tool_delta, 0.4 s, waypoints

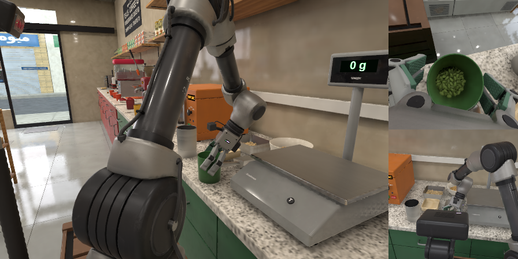R 40 318 755, -57 82 5, 9 1 100, 112. Camera 1255, 0 25 97, 100 1 0

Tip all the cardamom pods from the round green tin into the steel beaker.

R500500502500500500460
